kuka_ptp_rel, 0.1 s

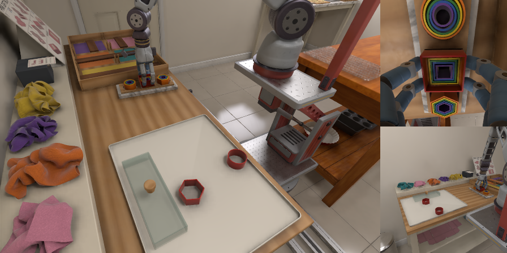R joints 34 44 107 0 28 63, 678 -300 896, 0 0 -100, -10 -99 0, 55, tips 18 -35 146, 18 36 146, -18 35 146, -18 -36 146. Torso joints 504. Base. Camera 914 527 1359, -37 -65 -67, -88 47 4

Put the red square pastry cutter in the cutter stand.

PTP_REL {A1 0.00, A2 0.19, A3 -0.02, A4 0.00, A5 -0.17, A6 0.00}
GRIP(40.3)
